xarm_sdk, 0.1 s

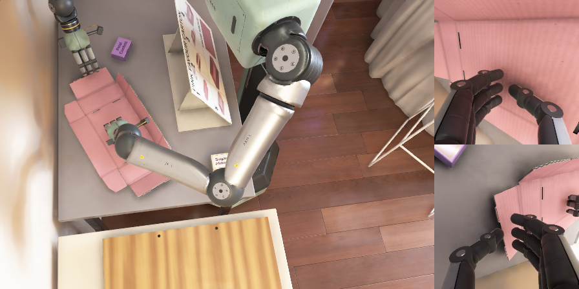R 489 -270 48, -2 54 -84, -1 84 54, 10, tips 0 -13 144, 23 15 147, 0 15 146, -23 15 146. L 490 0 23, 6 -50 -86, -10 86 -50, 7, tips 0 12 144, 23 -13 147, 0 -13 147, -23 -13 146. Base. Camera 535 605 1285, -24 -31 -92, -89 45 8
right.set_servo_cartesian([488.6, -270.4, 47.9, 147.4, -0.4, -179.0])
right.set_gripper_position(70)
right.move_thumb(0.0, -13.3, 143.9)
right.move_index(23.0, 15.1, 146.9)
right.move_middle(0.0, 14.8, 146.4)
right.move_ring(-23.0, 14.7, 146.3)
left.set_servo_cartesian([490.3, 0.0, 23.5, -149.9, 0.4, -173.4])
left.set_gripper_position(50)
left.move_thumb(0.0, 11.9, 143.5)
left.move_index(23.0, -13.4, 146.9)
left.move_middle(0.0, -13.2, 146.9)
left.move_ring(-23.0, -13.0, 146.4)
base.move(0.0, 0.0, 0.0)

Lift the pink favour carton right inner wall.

right.set_servo_cartesian([488.7, -260.0, 28.1, 144.8, 0.0, -179.0])
right.set_gripper_position(94)
right.move_thumb(0.0, -16.8, 144.6)
right.move_index(23.0, 15.3, 146.9)
right.move_middle(0.0, 15.4, 146.4)
right.move_ring(-23.0, 14.8, 146.3)
left.set_servo_cartesian([489.9, 2.8, 12.1, -150.3, 0.2, -173.3])
left.set_gripper_position(228)
left.move_thumb(0.0, 38.4, 149.4)
left.move_index(23.0, -13.2, 146.9)
left.move_middle(0.0, -13.1, 146.9)
left.move_ring(-23.0, -13.5, 146.5)
base.move(-0.1, -0.1, 0.0)
